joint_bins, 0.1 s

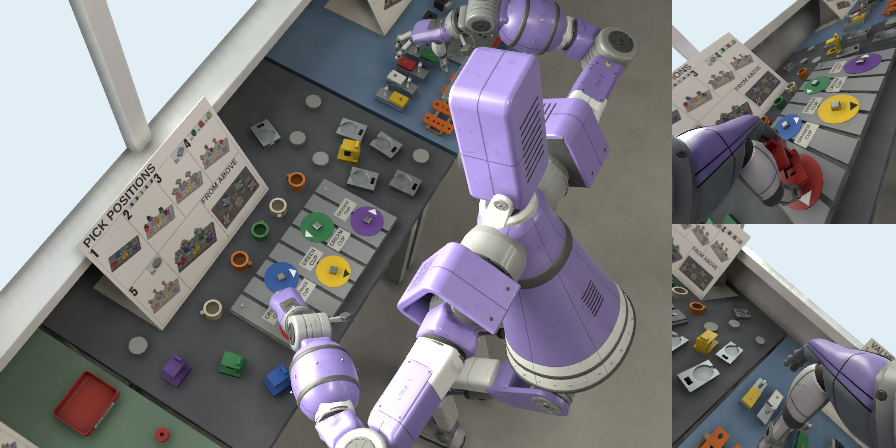R joints -9 80 46 120 78 -64 13, 442 -389 183, 0 0 -100, 98 18 0, 96, tips 15 -12 123, 23 106 124, 6 106 125, -10 40 66. L joints -45 86 49 134 58 -37 22, 378 272 59, 0 0 -100, -87 50 0, 44, tips 16 -16 124, 24 -75 125, 7 -75 125, -10 -43 55. Torso joints 395. Base. Camera 32 742 1623, 22 -40 -89, -85 -52 2

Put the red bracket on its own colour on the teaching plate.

128 128 128 128 128 128 128 255 128 128 128 128 128 128 128 128 128 128 128 128 128 127 128 127 132 130 125 77 128 128 128 128 128 128 128 128 128 128 128 128 128 128 128 128
